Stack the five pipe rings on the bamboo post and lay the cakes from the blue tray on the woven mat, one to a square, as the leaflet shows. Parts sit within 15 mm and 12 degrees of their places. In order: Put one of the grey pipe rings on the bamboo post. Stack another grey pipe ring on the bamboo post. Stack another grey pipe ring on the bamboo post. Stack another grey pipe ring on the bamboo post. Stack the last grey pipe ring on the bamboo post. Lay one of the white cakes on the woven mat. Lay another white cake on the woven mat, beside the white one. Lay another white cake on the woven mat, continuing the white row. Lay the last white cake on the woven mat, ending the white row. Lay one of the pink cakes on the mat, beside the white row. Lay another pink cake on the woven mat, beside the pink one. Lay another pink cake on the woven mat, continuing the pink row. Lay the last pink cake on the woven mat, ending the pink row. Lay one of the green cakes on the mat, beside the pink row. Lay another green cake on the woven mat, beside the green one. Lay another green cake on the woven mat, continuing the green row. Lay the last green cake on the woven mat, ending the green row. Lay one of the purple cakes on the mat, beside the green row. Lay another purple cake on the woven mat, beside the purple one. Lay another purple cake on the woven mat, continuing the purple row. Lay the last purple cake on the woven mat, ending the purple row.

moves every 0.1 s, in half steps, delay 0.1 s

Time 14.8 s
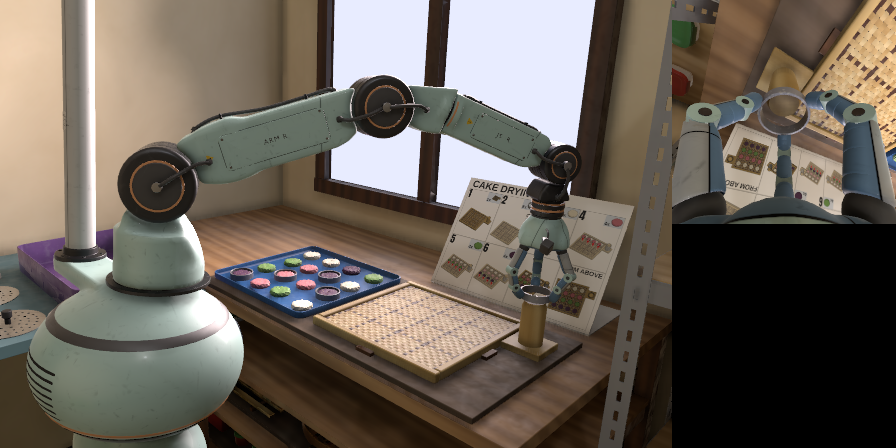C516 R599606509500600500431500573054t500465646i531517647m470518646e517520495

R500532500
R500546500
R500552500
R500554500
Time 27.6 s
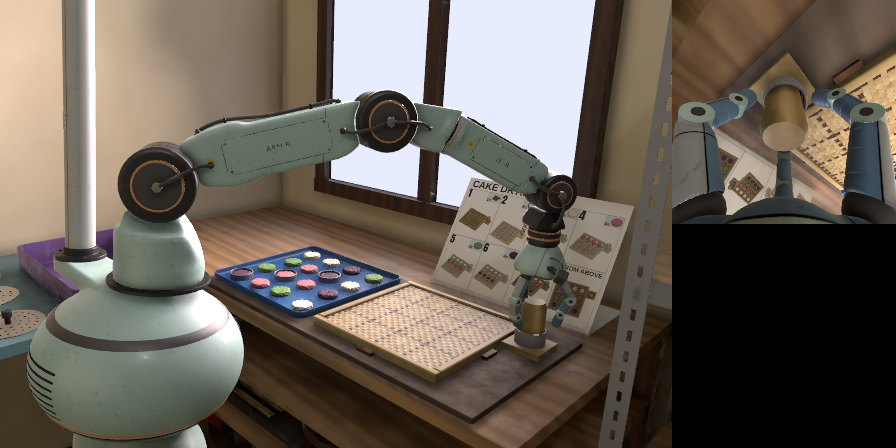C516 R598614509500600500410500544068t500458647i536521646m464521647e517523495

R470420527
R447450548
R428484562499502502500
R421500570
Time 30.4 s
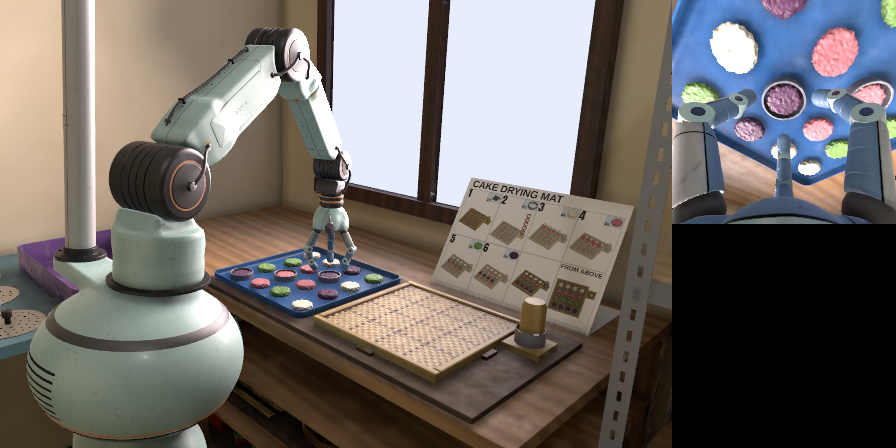C516 R498624598500600500415500552068t500458647i536521646m464521647e470500546

hold
R500520500
R499540502
R499536502
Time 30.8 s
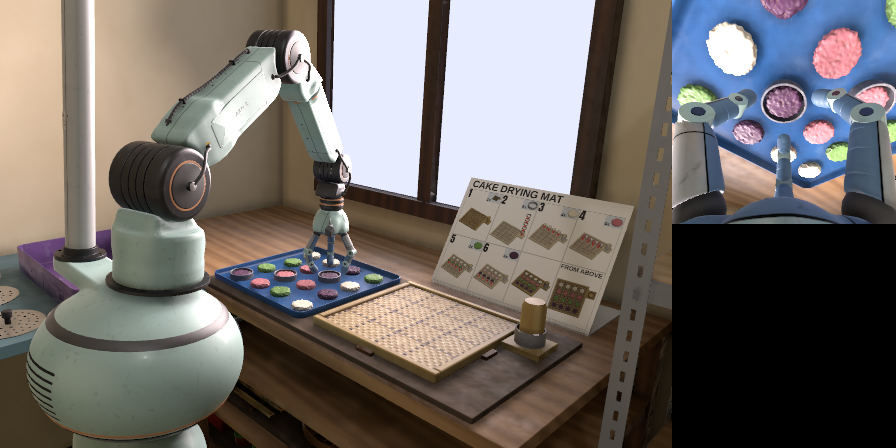C516 R498627598500600500415500552068t500458647i536521646m464521647e470501546

R500522500
R501510498
hold
hold
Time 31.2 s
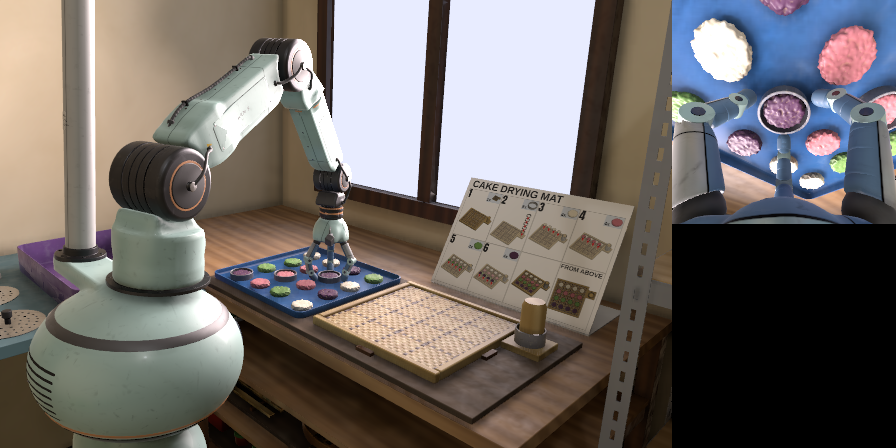C516 R499632598500600500415500552068t500458647i536521646m464521647e471504548

Rt500512500i490494500m510494500
hold
Rt500512500i490494500m510494500
Rt500501499i499499499m501499499
Rt500505498i494496498m506497498
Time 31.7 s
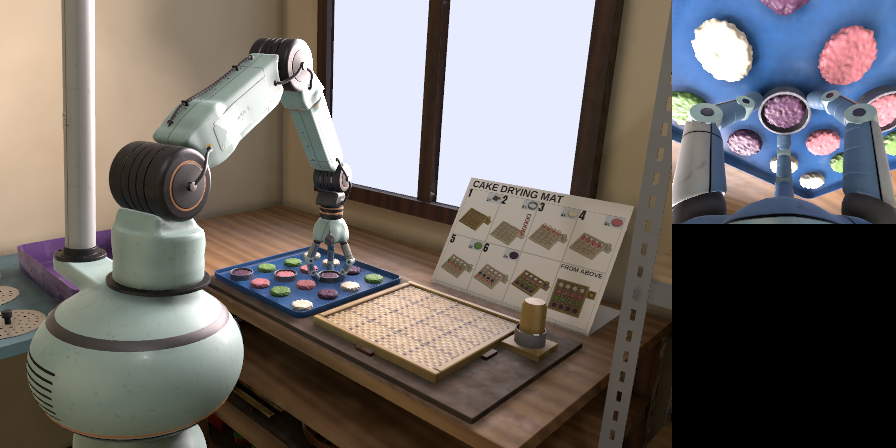C516 R499632598500600500415500552056t500465647i532519647m469518647e471504548

Rt500508497i490493496m510494496
Rt500510497i488492496m512493496
hold
R500492500
R500478500
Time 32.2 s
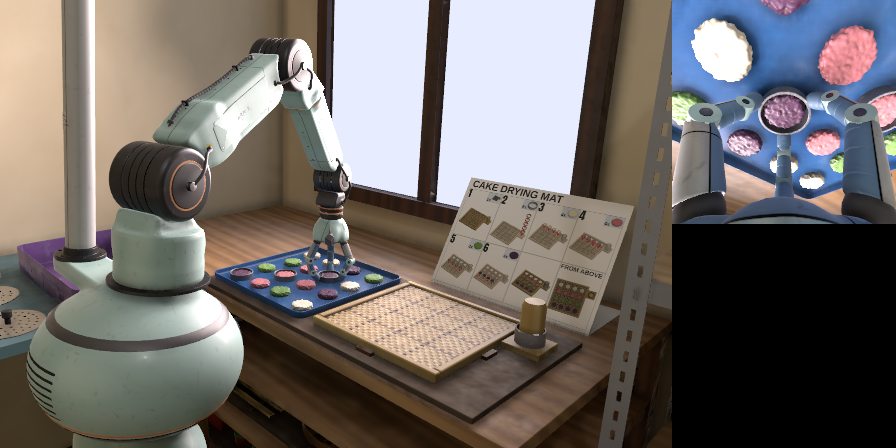C516 R499632598500600500415500552054t500466646i531518646m470517646e471504548

R500462500
R500452500
R499458502
hold
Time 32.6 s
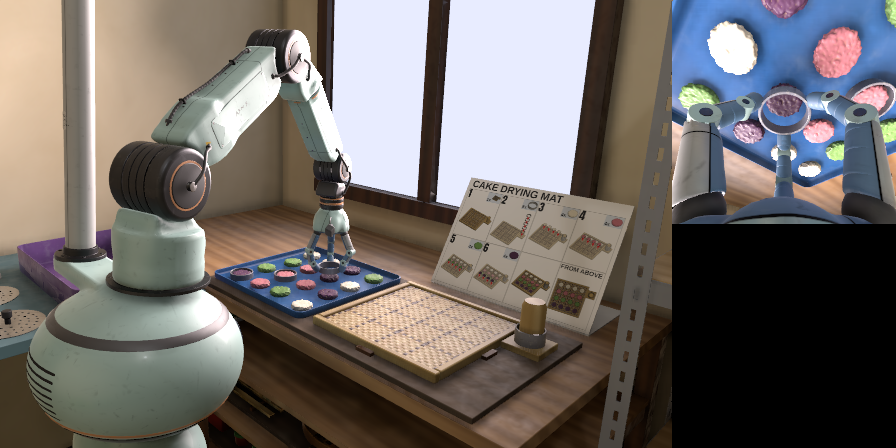C516 R499623598500600500415500552054t500466646i531518646m470517646e469498545

R500496500
hold
hold
R510500491
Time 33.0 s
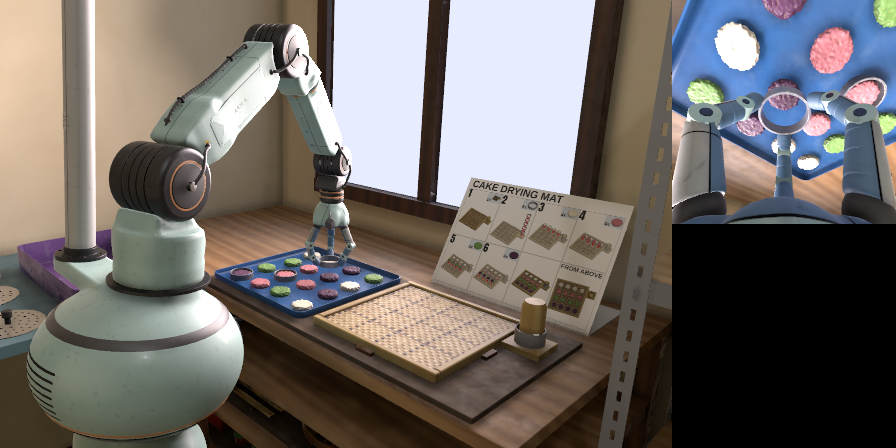C516 R498622598500600500415500552054t500466646i531518646m470517646e469498544

R525500480
R546498460
R563498443
R573498434
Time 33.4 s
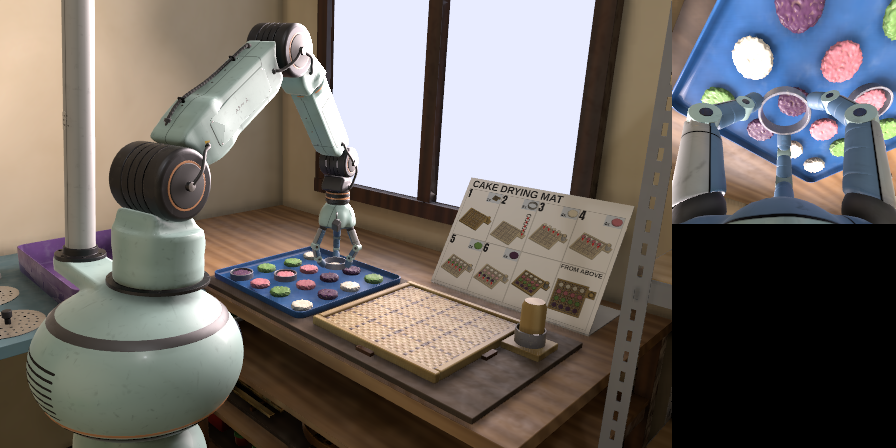C516 R506621592500600500415500552054t500466646i531518646m470517646e474497540

R579498430
R581496427
R580496428500500500500
R580494428
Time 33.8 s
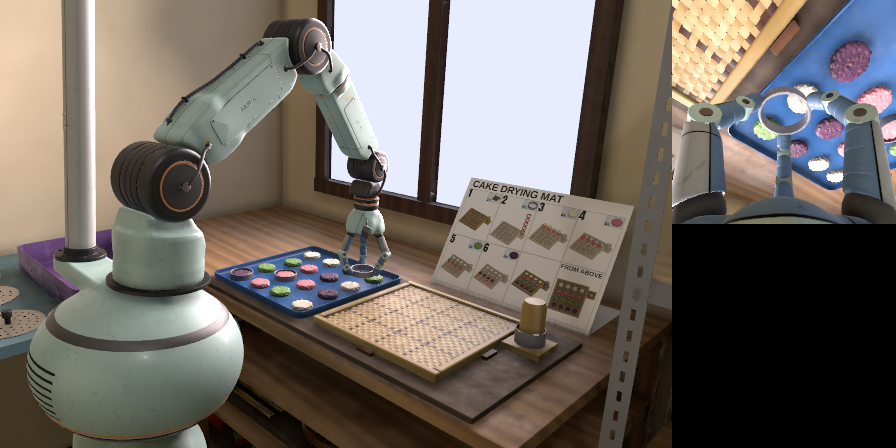C516 R523621576500600500415500552054t500466646i531518646m470517646e483496532

R580492428
R580488428
R582484429
R579480430
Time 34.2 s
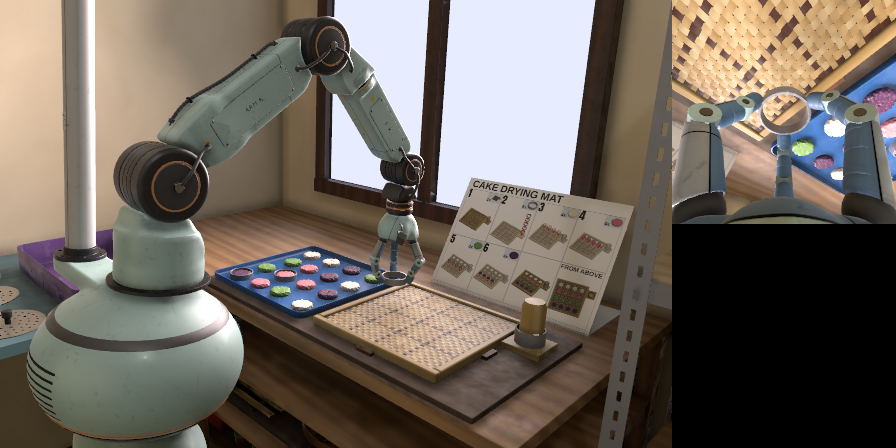C516 R541618560500600500415499552054t500466646i531518646m470517646e492496522

R578476432
R578472432
R578468432
R577466431
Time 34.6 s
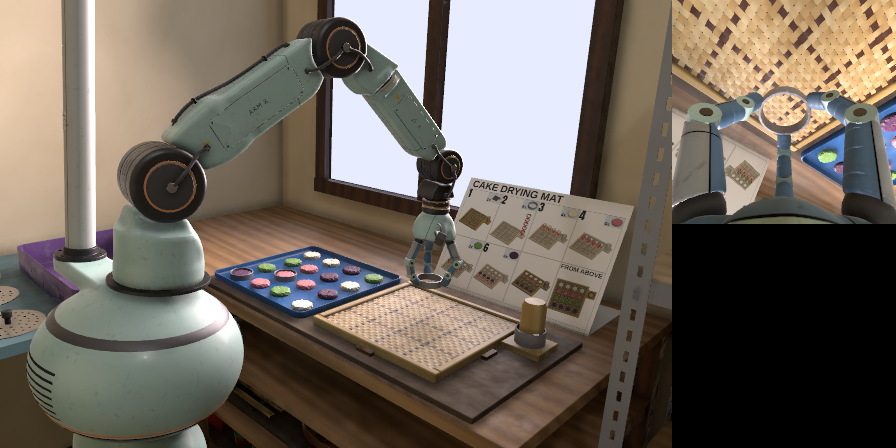C516 R558613545499600500415499552054t500466646i531518646m470517646e498497513

R577468429
R578474432
R581476431
R582482429
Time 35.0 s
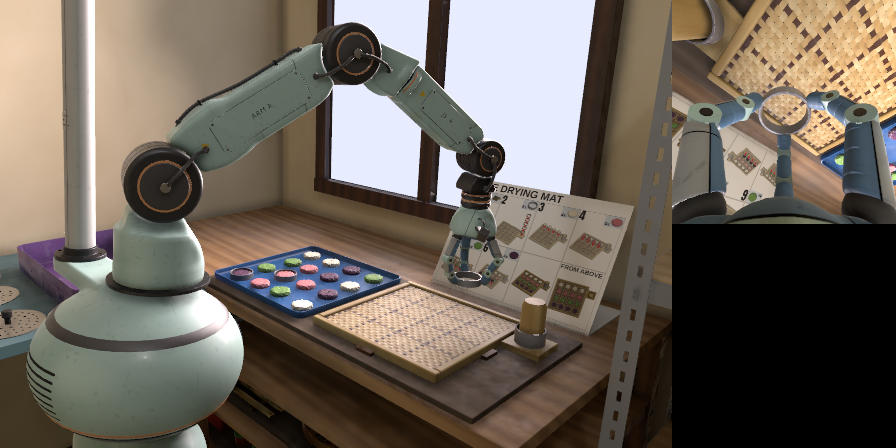C516 R576606530500600500415500552054t500466646i531518646m470517646e505502505

R579490430
R576500433501500498500
R569504439
R550506455
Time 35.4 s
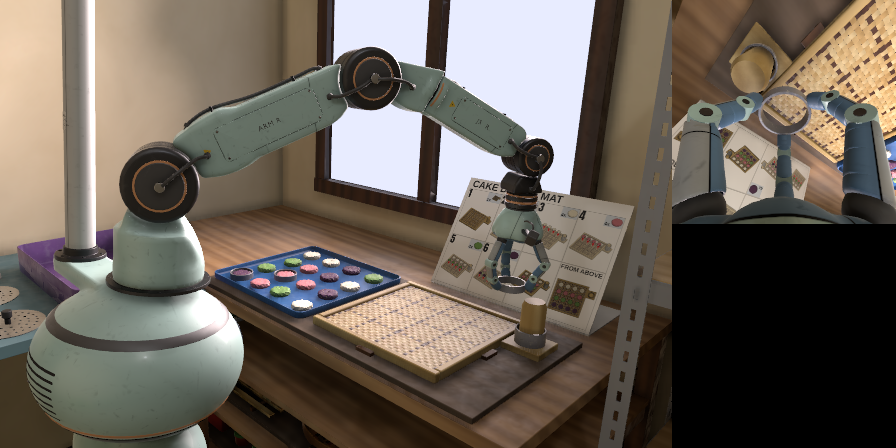C516 R591604516500600500415500552054t500466646i531518646m470517646e512511499

R529504475
R513502488
hold
hold
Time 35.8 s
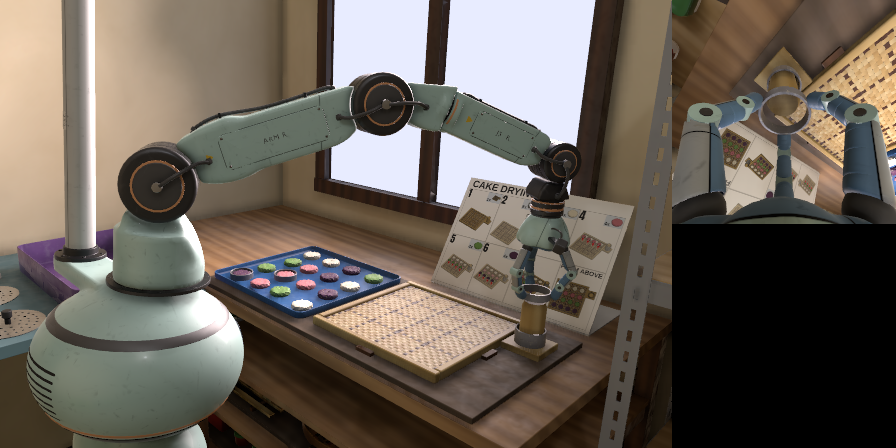C516 R598605509500600500415500552054t500466646i531518646m470517646e516519495

hold
R500512500
R500528500
R500540500
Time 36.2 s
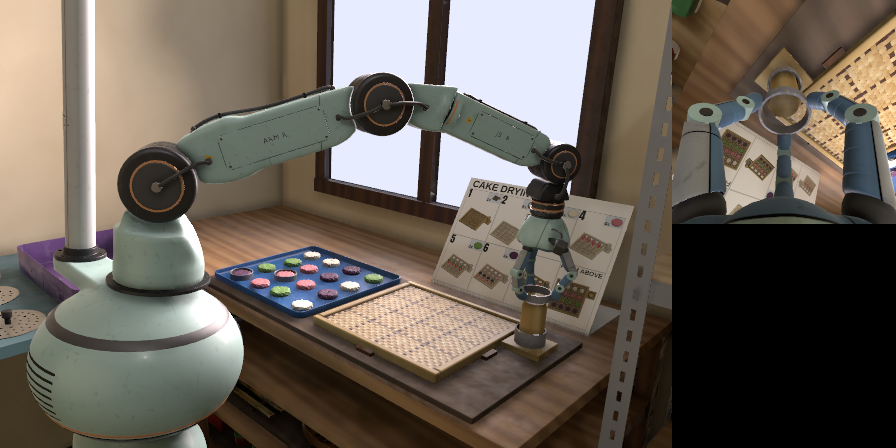C516 R598606509500600500415500552054t500466646i531518646m470517646e516520495

R500544500
R500544500
R500542500
R500536500
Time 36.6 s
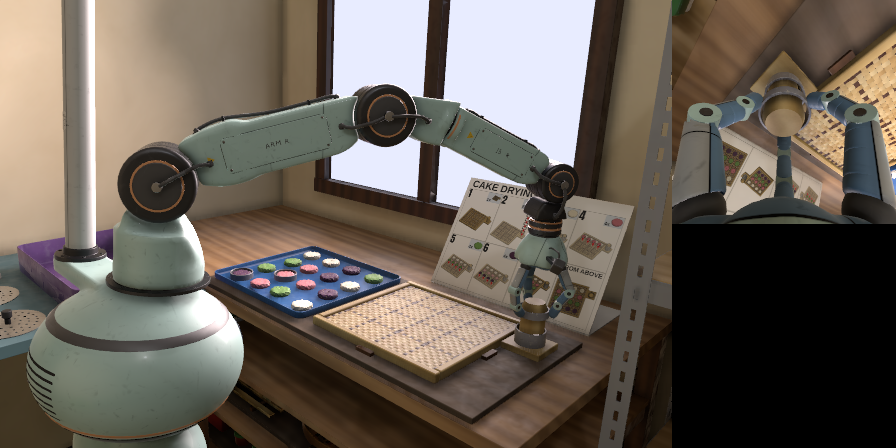C516 R599616509500600500415500552054t500466646i531518646m470517646e518526495

R500528500
R500518500
R500510500t500507498i491494498m508495498
Rt500502499i497498499m503498499
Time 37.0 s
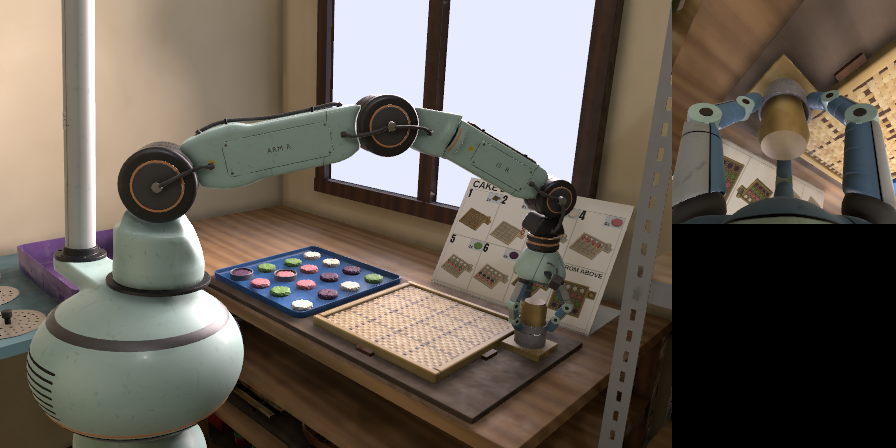C516 R599622509500600500415500552054t500466646i531518646m470517646e519528495

Rt500499500i501500500m499501500
Rt500497500i503502500m497502500
Rt500495500i504502500m496503500
Rt500493500i506503500m495503500
Rt500495500i503502500m496502500
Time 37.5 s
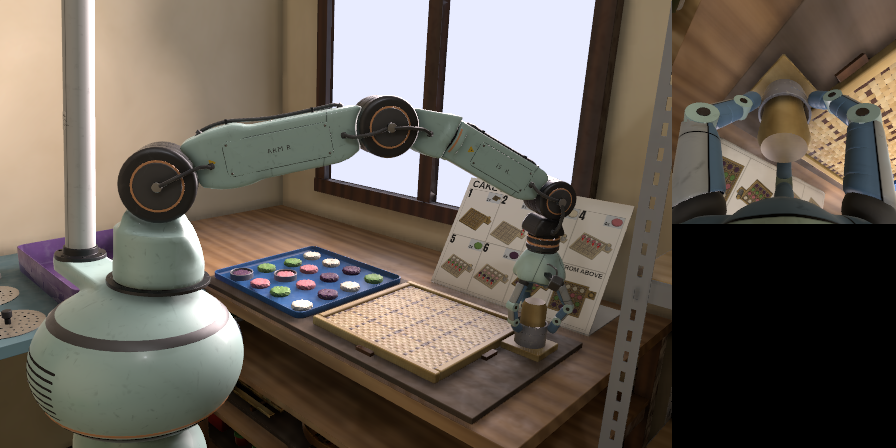C516 R599622509500600500415500552060t500463646i533520646m467519646e519528495

Ri501501500
hold
hold
R500486500
R500466500
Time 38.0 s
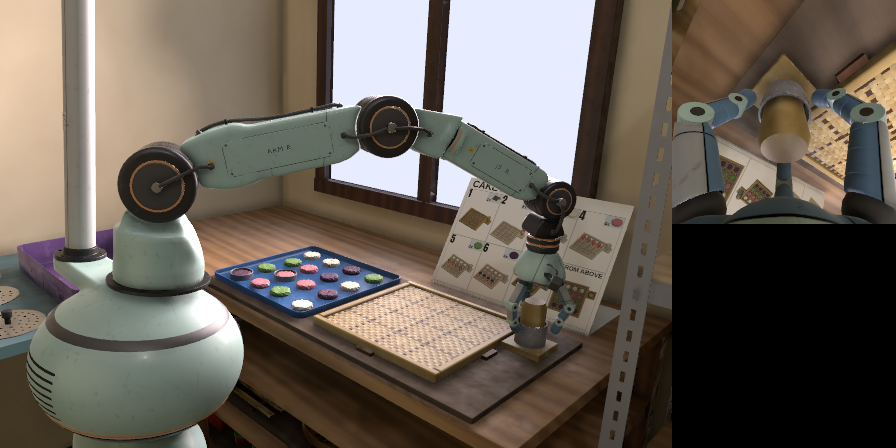C516 R599622509500600500415500552068t500458646i536521646m464521646e519527495

R500438500
R494420504
R468426522
R438448542
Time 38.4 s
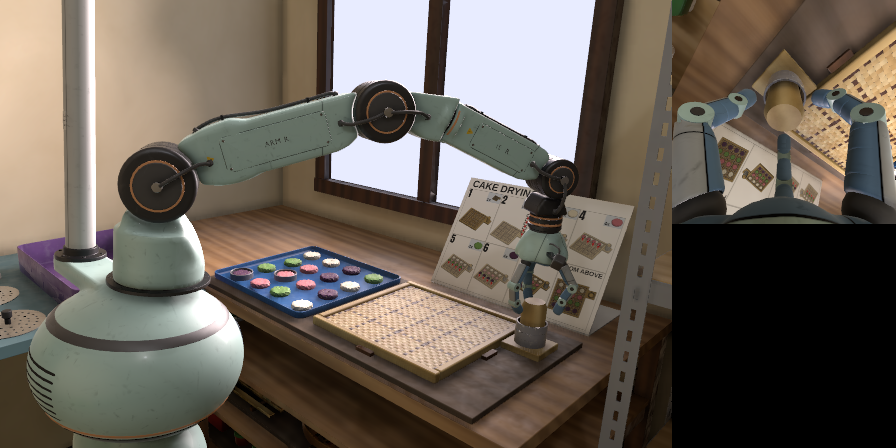C516 R597608510501600500415500552068t500458646i536521646m464521646e515516496

R420474556
R413494562
R411504562
R411506562
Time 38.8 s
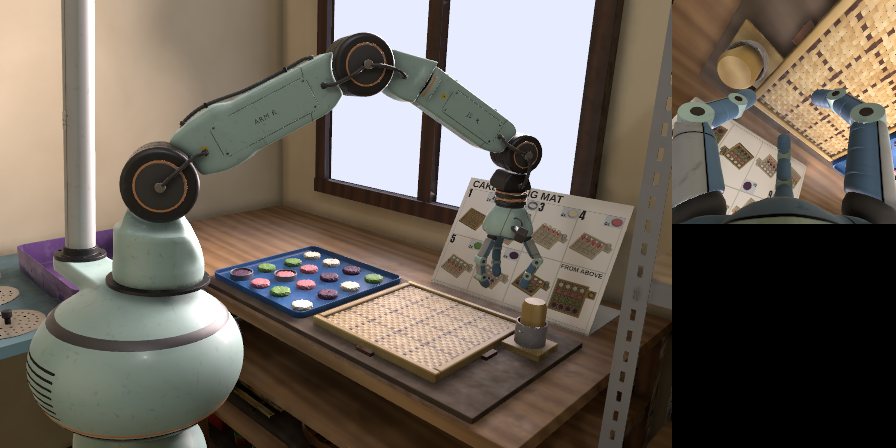C516 R580603522501600500415501552068t500458646i536521646m464521646e504499503

R409510563
R409512563
R409512563
R410514563
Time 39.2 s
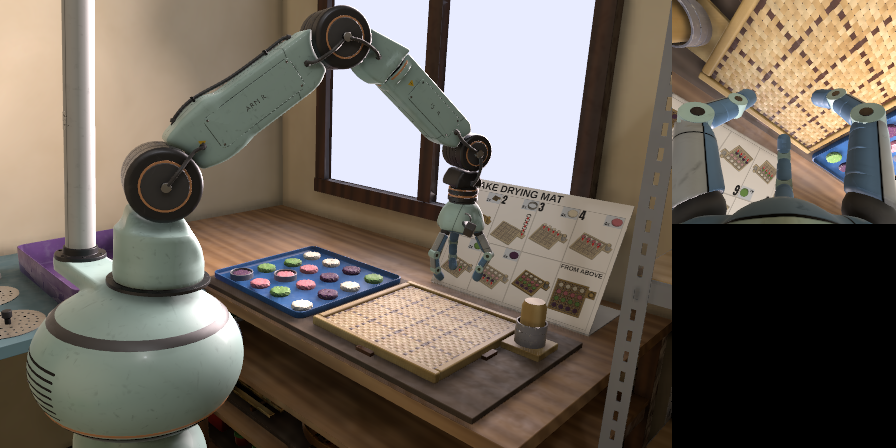C516 R559606536501600500415501552068t500458646i536521646m464521646e494490510

R411514562
R411514562
R411514562
R411514562499500502500
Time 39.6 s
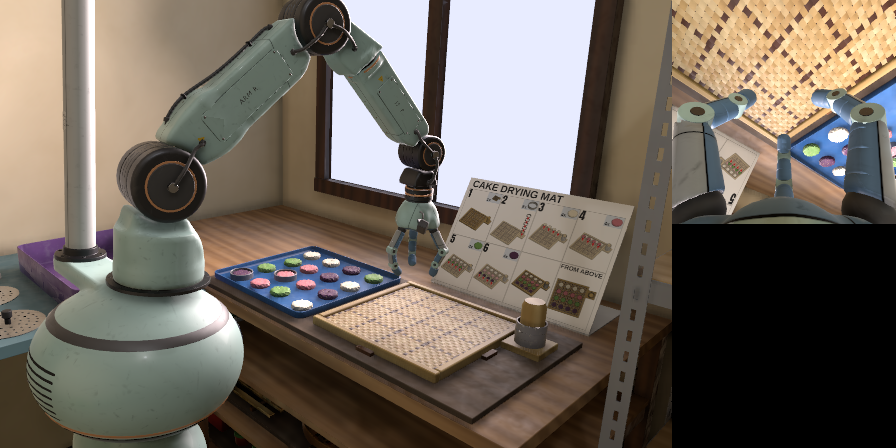C516 R542608548501600500415501552068t500458646i536521646m464521646e488487515

R411516562
R413516562
R411514562
R409514563
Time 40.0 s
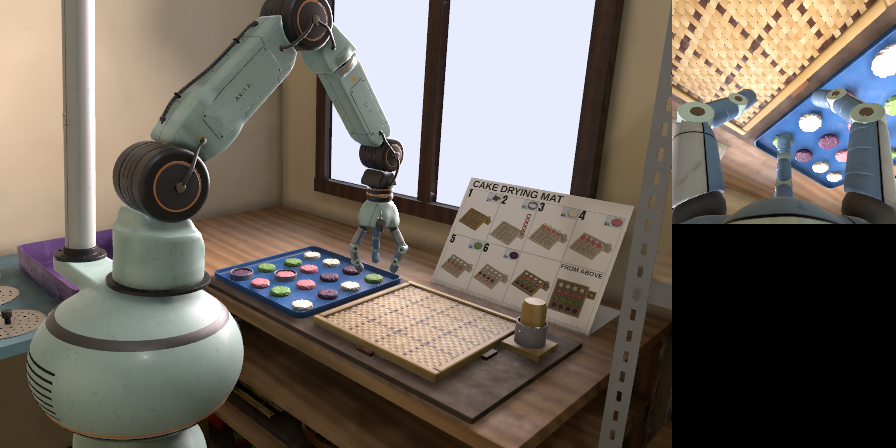C516 R520612564501600500415501552068t500458646i536521646m464521646e477485525

R409514563
R411514562
R411516562
R411516562
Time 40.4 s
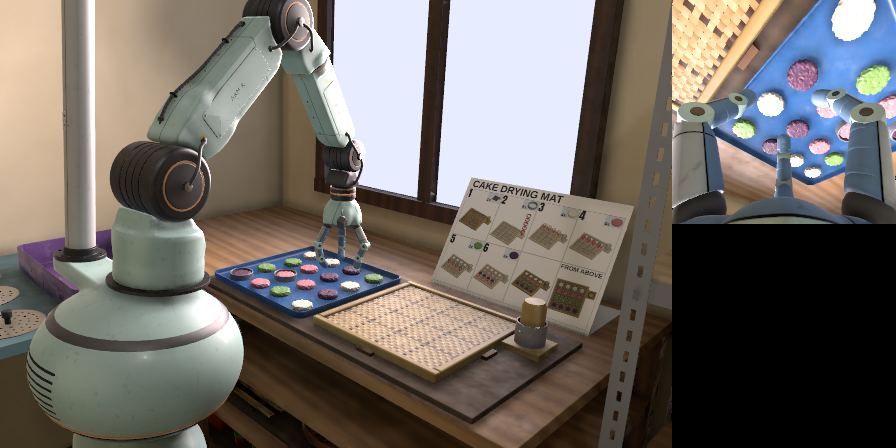C516 R503615576501600500415501552068t500458646i536521646m464521646e470486532

R411518562
R414522561
R417526558
R426528550
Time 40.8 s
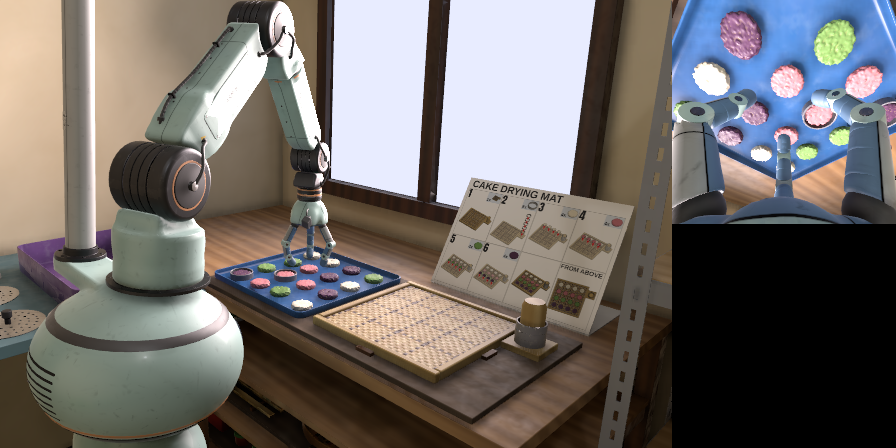C516 R481620592500600500415500552068t500458646i536521646m464521646e459490543

R447524537
R470518522
R487508510
R497502503
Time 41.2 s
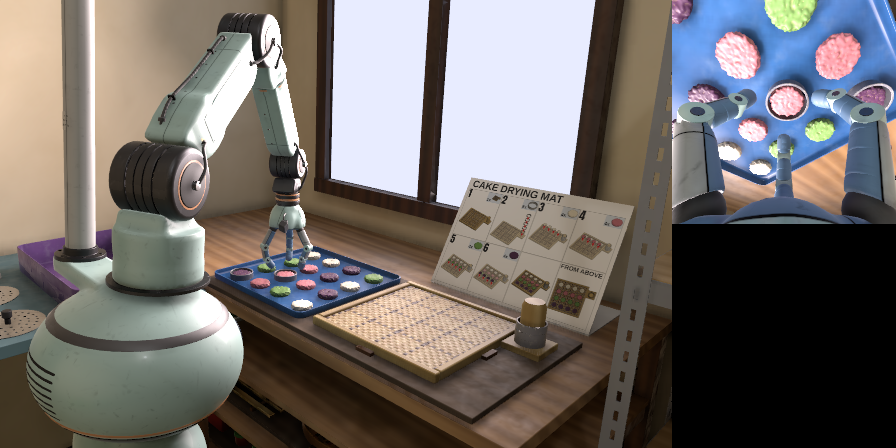C516 R470625599500600500415500552068t500458646i536521646m464521646e456494548

hold
hold
R500522500
R500540500
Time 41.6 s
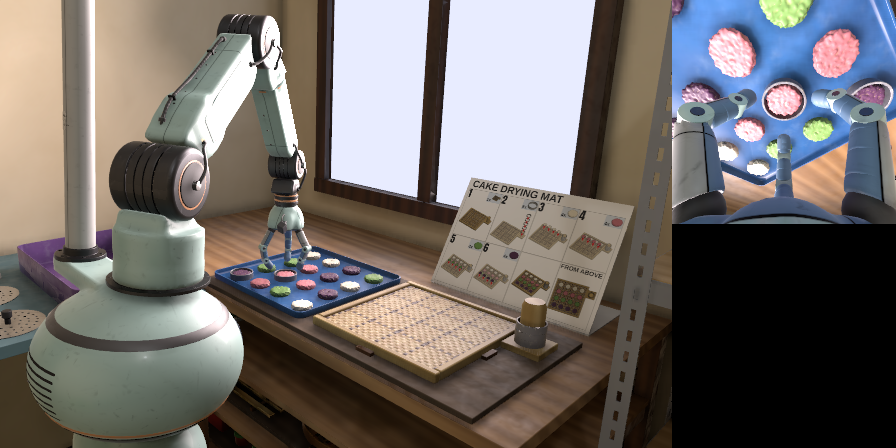C516 R470625599500600500415500552068t500458646i536521646m464521646e456494548

R500536500
R500522500
hold
hold
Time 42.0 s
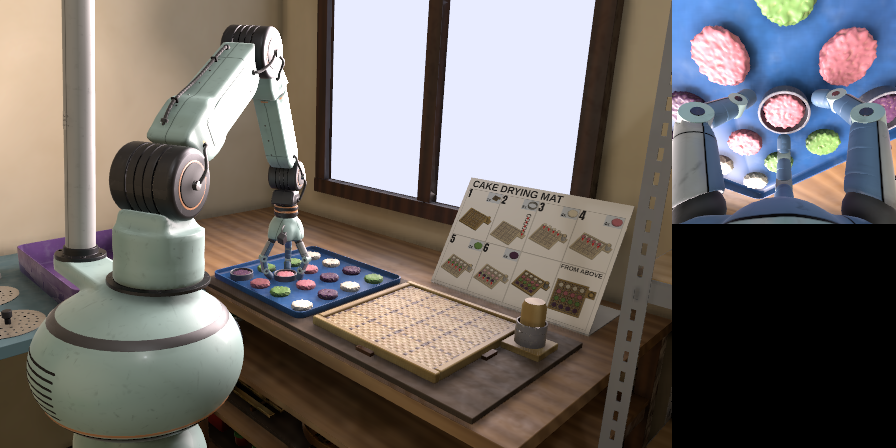C516 R470632599500600500415500552068t500458646i536521646m464521646e457498551

Rt500506500i495497500m505497500
Rt500512500i490494500m510494500
Ri490494500m510494500
Rt500512500i490494500m510494500
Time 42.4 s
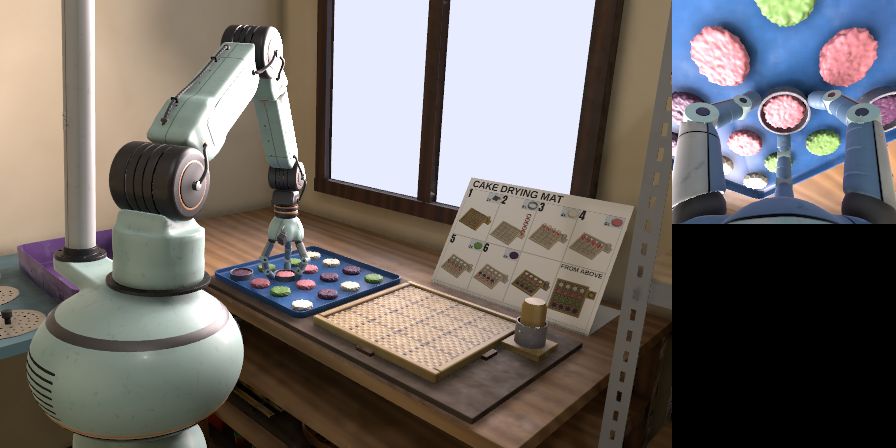C516 R470632599500600500415500552055t500465647i531519647m469518647e457498551

Rt500502499i497498499m503498499
Rt500505498i493495497m507496497
Rt500508496i488492495m512493495
Rm511494496
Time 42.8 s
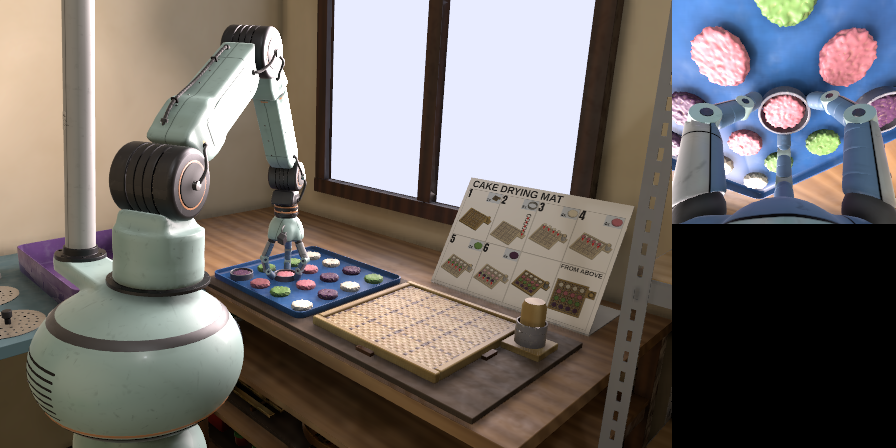C516 R470632599500600500415500552055t500465647i531518647m470518647e457498551

R500498500i489493496
R500486500
R500470500
R500456500
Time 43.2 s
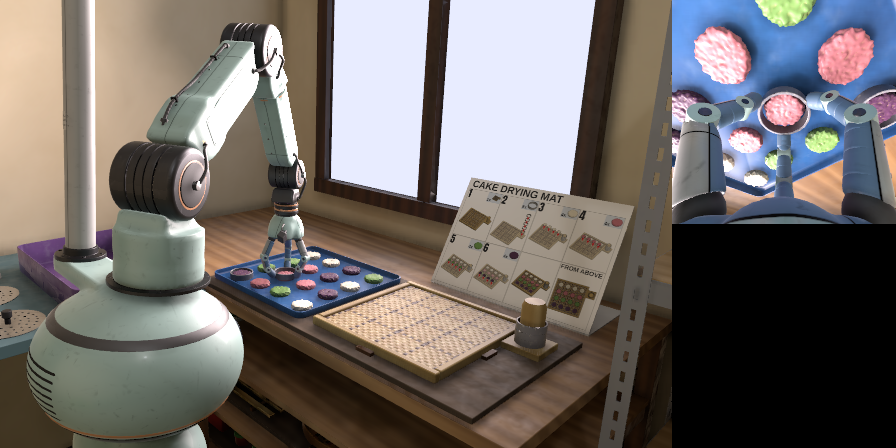C516 R470628599500600500415500552054t500465646i530518646m470517646e456496549

R499452502
R500470500
R500490500
hold
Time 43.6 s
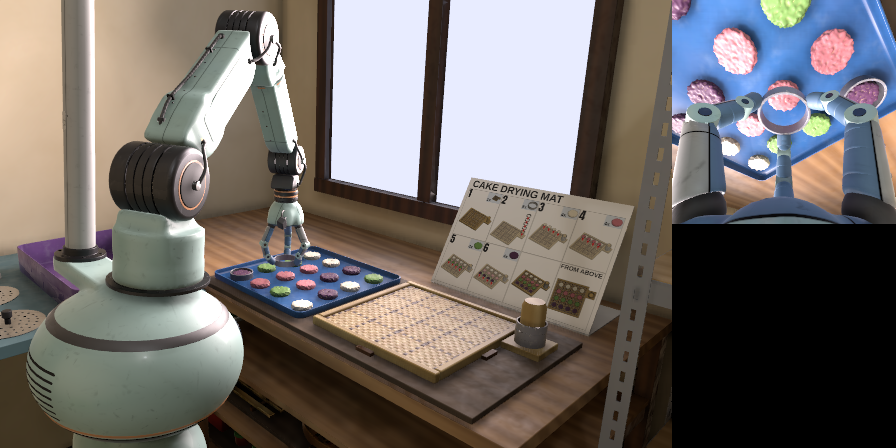C516 R470622599500600500415500552054t500465646i530518646m470517646e455492546

hold
R511500494
R526500482
R548498465
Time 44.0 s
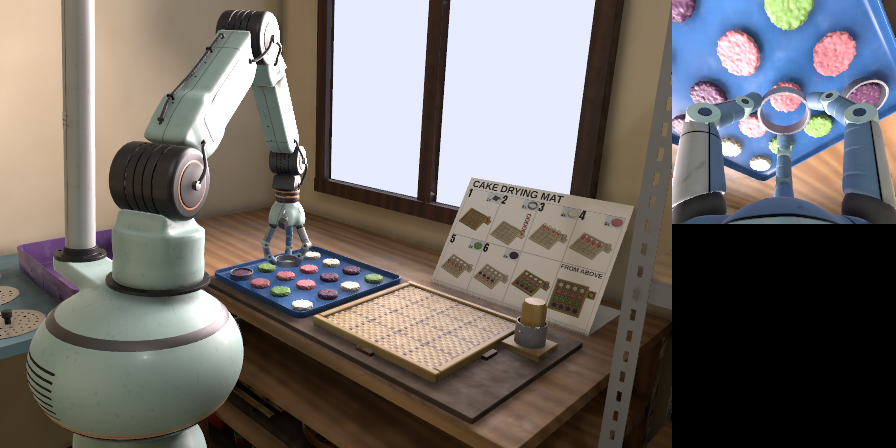C516 R473622597500600500415500552054t500465646i530518646m470517646e457492546

R569498452
R580498444
R586498439
R589498438
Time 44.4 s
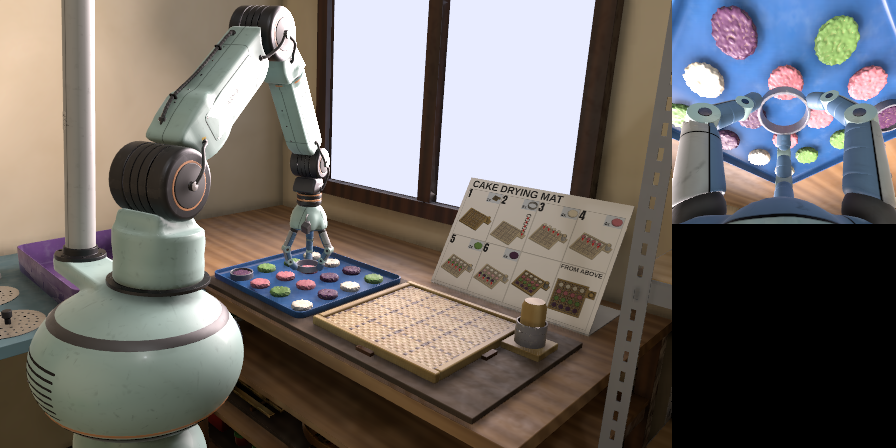C516 R490621585500600501415499552054t500465646i530518646m470517646e466490539

R589498438
R586498439
R586498439
R589496438
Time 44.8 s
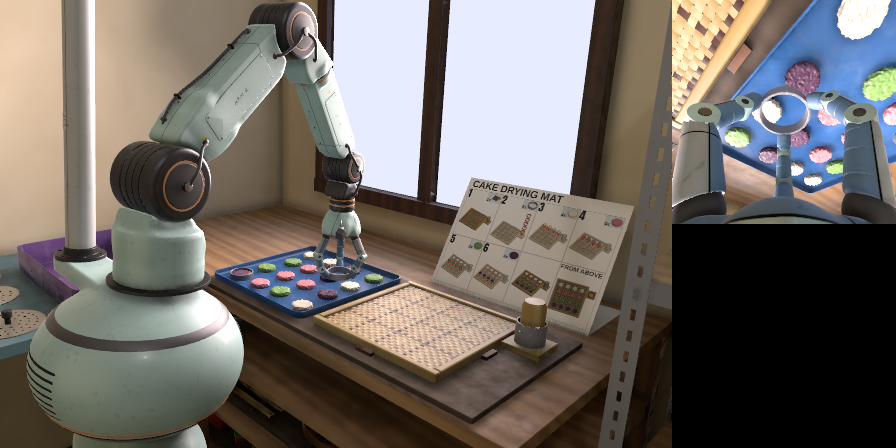C516 R507621574499600501415499552054t500465646i530518646m470517646e474489533

R589496438
R588494440
R586492439
R589488438
